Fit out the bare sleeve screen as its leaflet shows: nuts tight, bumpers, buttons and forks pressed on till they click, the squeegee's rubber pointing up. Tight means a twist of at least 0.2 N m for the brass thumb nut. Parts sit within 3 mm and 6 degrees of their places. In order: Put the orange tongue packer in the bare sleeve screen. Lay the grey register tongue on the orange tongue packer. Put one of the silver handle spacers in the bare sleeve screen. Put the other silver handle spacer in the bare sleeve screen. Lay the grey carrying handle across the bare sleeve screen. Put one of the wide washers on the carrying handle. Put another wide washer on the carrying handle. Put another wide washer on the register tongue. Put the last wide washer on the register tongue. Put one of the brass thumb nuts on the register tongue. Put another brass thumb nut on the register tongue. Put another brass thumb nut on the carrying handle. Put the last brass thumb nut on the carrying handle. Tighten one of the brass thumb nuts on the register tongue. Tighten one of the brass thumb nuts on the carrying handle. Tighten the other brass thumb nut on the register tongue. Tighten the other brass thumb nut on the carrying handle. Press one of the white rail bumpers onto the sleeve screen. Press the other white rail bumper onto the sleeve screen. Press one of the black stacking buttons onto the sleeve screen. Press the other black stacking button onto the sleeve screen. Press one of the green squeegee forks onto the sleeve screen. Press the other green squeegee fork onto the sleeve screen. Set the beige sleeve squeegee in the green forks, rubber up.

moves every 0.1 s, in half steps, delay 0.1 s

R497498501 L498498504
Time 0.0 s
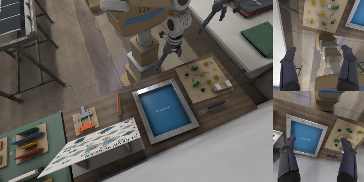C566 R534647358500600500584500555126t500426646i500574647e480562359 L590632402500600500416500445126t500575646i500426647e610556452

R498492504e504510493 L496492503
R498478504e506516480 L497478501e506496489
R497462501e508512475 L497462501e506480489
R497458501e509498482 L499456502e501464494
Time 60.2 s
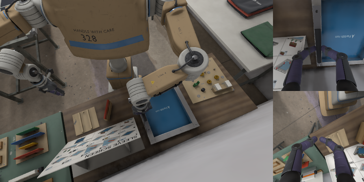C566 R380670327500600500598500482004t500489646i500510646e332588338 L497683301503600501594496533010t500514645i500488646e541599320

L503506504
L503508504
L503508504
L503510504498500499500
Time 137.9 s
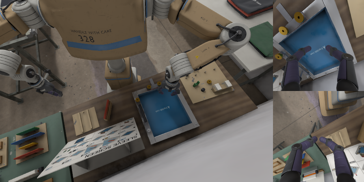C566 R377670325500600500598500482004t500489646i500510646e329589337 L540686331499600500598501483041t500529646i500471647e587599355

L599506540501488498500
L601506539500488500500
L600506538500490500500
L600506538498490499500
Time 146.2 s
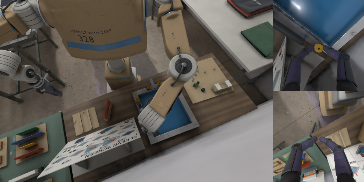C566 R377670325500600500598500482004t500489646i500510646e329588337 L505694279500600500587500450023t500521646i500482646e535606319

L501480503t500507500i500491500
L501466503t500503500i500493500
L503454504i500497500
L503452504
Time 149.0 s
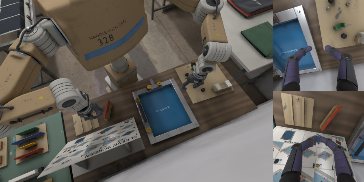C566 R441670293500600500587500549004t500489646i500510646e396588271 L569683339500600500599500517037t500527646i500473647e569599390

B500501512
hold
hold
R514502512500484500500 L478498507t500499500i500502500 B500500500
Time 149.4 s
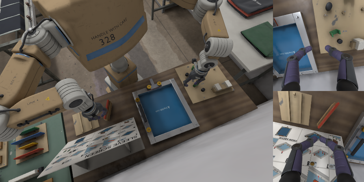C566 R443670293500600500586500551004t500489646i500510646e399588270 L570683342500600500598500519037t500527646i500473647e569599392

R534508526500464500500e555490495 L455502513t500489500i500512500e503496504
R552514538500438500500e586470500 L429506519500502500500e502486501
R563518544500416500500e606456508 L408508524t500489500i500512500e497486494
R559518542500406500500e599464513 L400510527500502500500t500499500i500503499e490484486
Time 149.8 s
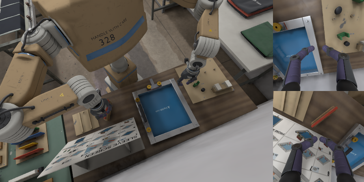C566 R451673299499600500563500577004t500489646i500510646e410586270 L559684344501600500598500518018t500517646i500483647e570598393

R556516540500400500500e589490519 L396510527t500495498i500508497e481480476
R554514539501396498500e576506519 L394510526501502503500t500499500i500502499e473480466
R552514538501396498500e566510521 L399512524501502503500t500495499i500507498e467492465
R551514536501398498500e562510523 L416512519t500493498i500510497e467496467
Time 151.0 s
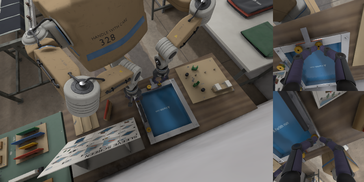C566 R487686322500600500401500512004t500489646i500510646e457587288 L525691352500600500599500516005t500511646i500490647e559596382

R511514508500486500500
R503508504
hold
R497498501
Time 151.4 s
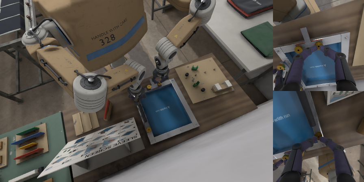C566 R490689324499600500400499501004t500489646i500510646e461589292 L525691352500600500599500516005t500511646i500490647e559596382

hold
hold
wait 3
R496496503 L496494503
hold
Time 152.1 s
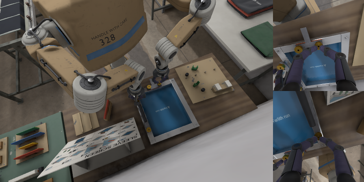C566 R490689324500600500400500502004t500489646i500510646e461589291 L525691352500600500599500516005t500511646i500490647e560596382

R498496504
hold
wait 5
R497500501 L499500502
R500504500501498498500 L500504500497500501500
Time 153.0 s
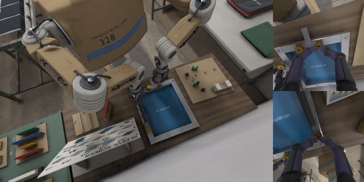C566 R489689324500600500400500502004t500489646i500510646e461589291 L525691352500600500599500516005t500511646i500490647e559595382

R501510498 L498510499
R500516500 L498516499
R499516502500526500500 L497516501500526500500
R496512503500570500500 L497514501500570500500
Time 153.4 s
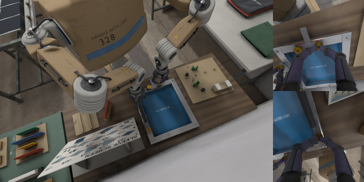C566 R490691324501600500400501503004t500490646i500510646e460591291 L525693352500600499599500513005t500511646i500490646e560597382

R496512500500600500500t500498501 L499514502500600500500i500501500
R496512500502610501500i500501501 L500514500500610500500t500496499i500506498
R496512500502614501500 L498514499500612500500t500492497i500512495
R495512502502612501500t500497501 L497512501500612500500t500491496i500516493
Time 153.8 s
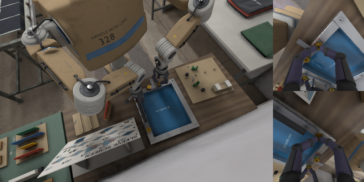C566 R490691324501600500435501576003t500490645i500510646e458596290 L525693352500600499577499436000t500509644i500492645e558593381

R496512503502612501500i500501502 L495510502502612501500i500513495
R496512503502614501500t500498501i500501501 L493508505502614501500
R496512503502614501500t500503499i500495498 L494508508500614500500
R496512503502614501500t500508497i500489495 L495508506500614500500i500509496
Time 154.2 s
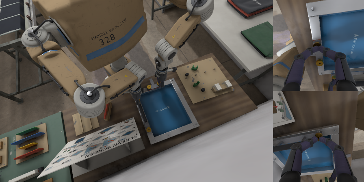C566 R490691324501600500512500599003t500490645i500510645e457602289 L525693351500600499504499400000t500507643i500495644e556588379

R496510503502614501500t500511496i500484493 L496508507502614501500t500505503i500497502
R497508505503614499500t500511495i500484492 L499508506503614499500t500501501i500503500
R498508508503616499500t500510496i500487493 L499508506501614498500t500497499i500509496
R500508509502612501500t500496503i500506503 L499508506500610500500t500495499i500510496
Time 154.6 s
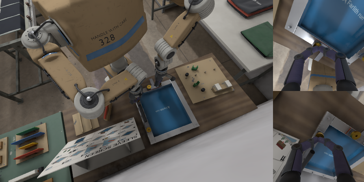C566 R489692323500600500583500556000t500493643i500504644e455607289 L524693351500600499428500430000t500508643i500495644e553584377

R501508507502612501500 L502508505500612500500
R501508507501612498500 L502508505500612500500
R502504505500588500500t500496503 L503502504501588498500
R502494505499542502500t500496503i500504502 L503492504501542498500t500496499i500509496
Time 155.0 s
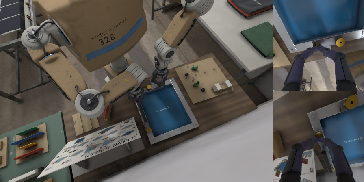C566 R489691324499600500599501485000t500491645i500508645e455609290 L524693351500600499400500498000t500507643i500495644e550580376

R502490505497490501500t500495503i500504502 L503488504500488500500i500508497
R497490505497432501500i500502501 L498490504500432500500t500503502i500494502
R497494505497398501500t500499500 L497494505500400500500
R498496504496392503500t500501499i500500499 L498496504500392500500
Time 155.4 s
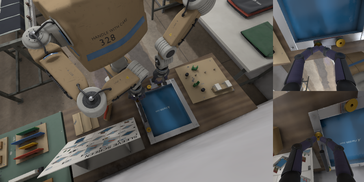C566 R490690324499600498599501513007t500487648i500511647e456607290 L525692352500600500404500470000t500509645i500494645e551580376

R499496502496390503500t500502499 L499498502500390500500i500497501
R497498501499390502500 L500500500500390500500
R497498501499390502500 L499500502500388500500
R497498501499388502500 L496498503500386500500
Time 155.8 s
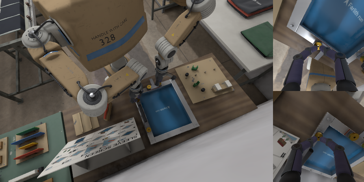C566 R490690324501600496549504587005t500489647i500511646e458603290 L525692352500600499466499406004t500511646i500490646e556587379

R499498502500388500500i500500501 L498498504500388500500
R499498502500388500500 L499498502500390500500
R497498501498388499500 L499498502500388500500
R497498501498390499500 L497498501500390500500
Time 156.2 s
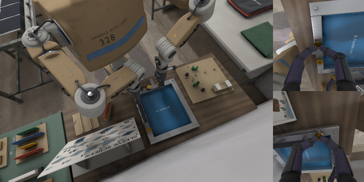C566 R490690324504600497468504595006t500489647i500511647e457600289 L525692352500600499548499412004t500511646i500490646e559592381

R497496501500390500500 L497498501502390501500
R499496502500390500500 L499498502500390500500
R499498502500388500500 L499498502500388500500
R499498502500388500500 L498498504500388500500
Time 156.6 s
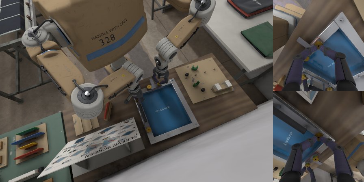C566 R490690324505600500413504549005t500489647i500511647e456598288 L525692352500600499594500466004t500511646i500490646e560597382

R497504501500412500500 L499504502500412500500
R497514501500456500500 L499516502500458500500
R499516502500514500500 L499516502500514500500
R499514502500570500500 L496514503500568500500
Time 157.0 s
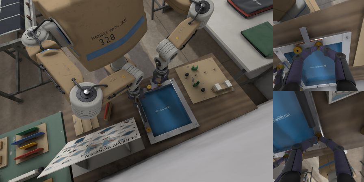C566 R490691324504600502400504508005t500489646i500511646e456596288 L525693352500600499600500509004t500510645i500490646e560601383

R499514502500602500500 L497514501500602500500t500501501
R499512502500610500500 L499514502502612501500i500499501
R500512500500614500500 L499512502502616501500
R500512500501614498500 L497512501500614500500
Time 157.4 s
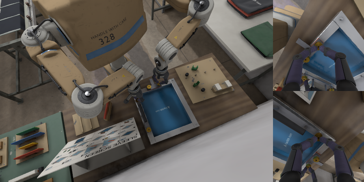C566 R490691324505600499427504569005t500489646i500511646e456600288 L525693352500600500583500444004t500510645i500489646e560598382

R500512500501614498500 L497512501500612500500t500502502i500500502
R500512500502612501500 L497512501500612500500
R500512500500612500500i500499502 L499512502500614500500t500503502
R498512499500616500500 L499514502500616500500
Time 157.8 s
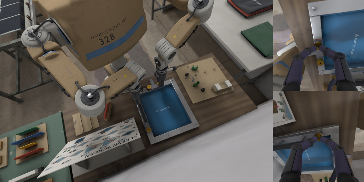C566 R490691324502600496512504599005t500489646i500511646e457605290 L525693352500600500505500400004t500509645i500489646e558593381

R497512501501616498500t500499500 L499514502500614500500t500504502
R498512499500614500500 L499514502500612500500
R496512498500614500500i500501502 L497514501500614500500
R496512498500612500500t500501500i500502502 L497514501498614499500t500505502
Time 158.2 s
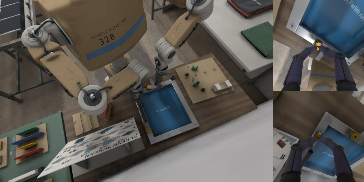C566 R490691324499600496582503557004t500488646i500509646e457608291 L525693352500600500429500430004t500509645i500489646e556588379

R494512499500614500500 L498514499498614499500i500501502
R494512499500614500500t500502500i500503502 L498514499500614500500
R493506501500590500500 L498508499500590500500t500505503
R495496502499546502500t500502500i500504503 L496498498500546500500t500505503
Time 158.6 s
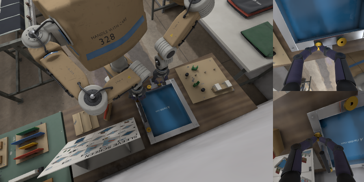C566 R490691324496600498599503484003t500489646i500509646e457608291 L525693352500600500400500499004t500511646i500491647e553583377

R495490502498488504500 L494492499499488502500i500499502
R495492502496434503500i500504502 L495494502499434502500
R497496505497426501500i500501500 L497496505500426500500t500499499i500499499
R497496505500460500500t500499500i500499498 L498496504498460499500t500497498
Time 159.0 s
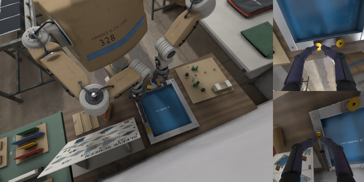C566 R490690324496600496599505515006t500490646i500512649e459605292 L525692352499600500405499468009t500515648i500490648e555585378

R498496504500490500500
Ri500499499 Lt500498499i500500499
hold
R497500501502476501500 L499498502500476500500
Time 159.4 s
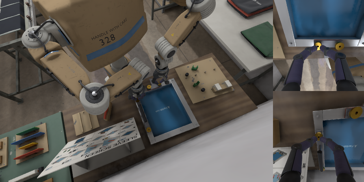C566 R490690324496600495598505520006t500489646i500511647e459604292 L525692352500600499407499463006t500512646i500490647e555585378

R497500501503430504500 L498498504502432501500
R497498501503400504500 L498498504502400501500
R499496502504390505500 L499500502500390500500
R499498502503392506500 L499500502500390500500
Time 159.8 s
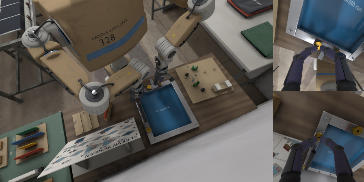C566 R490690324496600495566506575006t500489646i500511647e460602292 L525692352499600499448499415005t500511646i500490646e557590380

R499498502503390506500 L499498502500388500500
R499498502504390505500 L499498502500390500500
R498498504506388505500 L497498501500390500500
R497498501503388506500 L497498501500388500500
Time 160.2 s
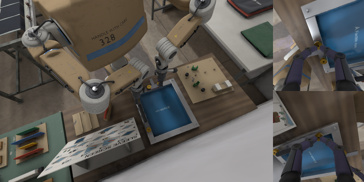C566 R490690324496600495487504599006t500489646i500511647e461599293 L525692352500600499529499404005t500511646i500490646e560595382

R499496502504390505500 L499498502500390500500
R499496502504388505500 L499498502500388500500
R497498501504388505500 L499498502500388500500
R497498501504390505500 L496498503502390501500
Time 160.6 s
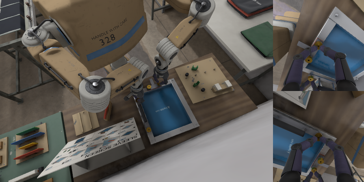C566 R490690324496600495418500558006t500489646i500511647e462595293 L525692352500600499590500457005t500511646i500490646e561601384

R497498501503388506500 L497498501500388500500
R497504501505414503500 L499504502500414500500
R498516499510462494500 L498516504503460499500
R498518499509516491500 L498518504503516499500
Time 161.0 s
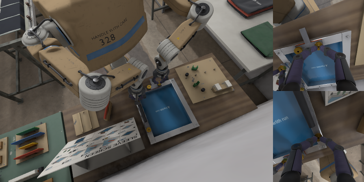C566 R490691324498600498400498502005t500490645i500511647e461593292 L525693352500600500599500516005t500511646i500490646e560605384

R496514500505568496500i500499500 L496516503502570501500
R497514501501602498500 L496514503502602501500
R497514501501612498500 L498514504501612503500i500499501
R497514501501616498500t500499501 L498514504501616503500
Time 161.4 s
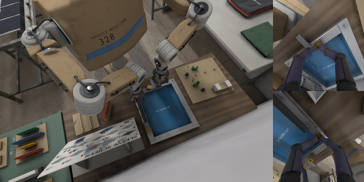C566 R490691324501600500421501561005t500489645i500511646e458598289 L525693352501600500588500453005t500511645i500490646e560602383

R499514502501612498500 L498514504502612501500
R499514502500614500500i500498501 L497514505502614501500i500499502
R500514500500614500500t500499502 L497514505501614503500t500501502
R499514502500614500500 L497514505501614503500
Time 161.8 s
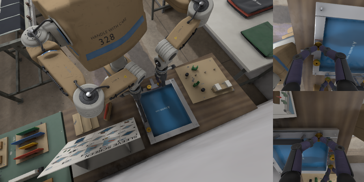C566 R490692324501600499481501598005t500490645i500511646e456602289 L525693352501600500535500406005t500510645i500489646e559599382

R497514501500614500500t500498502i500499502 L498514504502614501500
R497514501500614500500 L497514505502614501500
R497514501501616498500t500497502 L497516505502616501500t500502502
R498514499500614500500 L499516506502614501500t500503502i500500502
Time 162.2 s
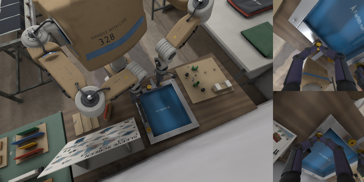C566 R490691324501600498568501573003t500490646i500509646e456607290 L525693352500600500445500416004t500510646i500489646e558593380

R498514499500616500500 L500516504500616500500
R498514499500616500500 L500516504500614500500
R498514499500614500500i500502502 L500516504502614501500t500504501
R498508499498590499500 L499510502502592501500
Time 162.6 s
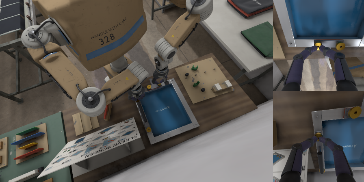C566 R490691324499600499600501498003t500489646i500508646e456609290 L525693352500600500401500485004t500510646i500490647e556588379

R497498501498544499500 L499500502500544500500
R496494500500490500500t500498501i500504501 L496494503500488500500
R497494501501434498500i500504501 L496494503500434500500t500502501i500498501
R496496503501402498500t500501499i500503500 L495496504498402499500t500499500
